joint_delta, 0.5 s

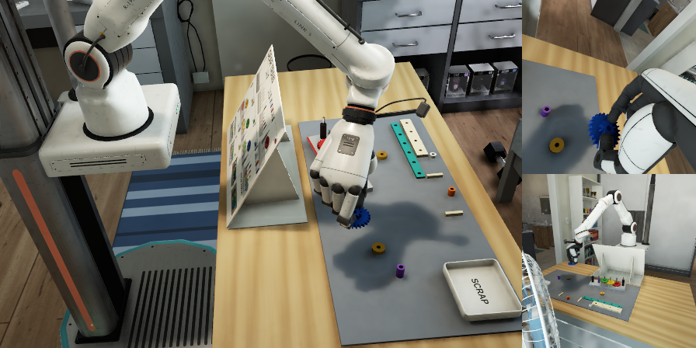R joints 17 40 91 -62 74 105, 583 -306 121, 1 0 -100, -48 -88 0, 11, tips 24 43 155, 25 86 157, 9 64 89, -14 61 80, -31 59 73. Torso joints 586. Base. Camera 427 -1044 842, -2 78 -63, 100 -3 -7

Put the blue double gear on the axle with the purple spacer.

R376494508533590557489t500505498i501495499m500499500r500500500l501499500 B500500500
